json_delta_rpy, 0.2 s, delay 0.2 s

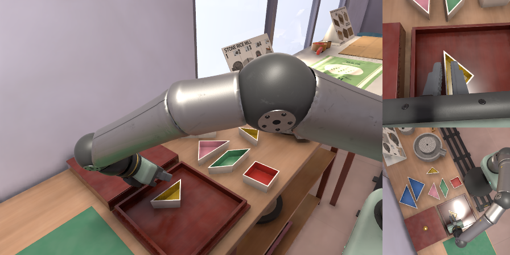R 559 237 101, -7 -68 -73, -100 1 8, 13. Base. Camera 152 530 554, 60 -60 -52, -73 -69 -5

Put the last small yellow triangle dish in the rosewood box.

{"base": {"forward": -1.3, "left": -37.1, "turn_left": 0.0}}
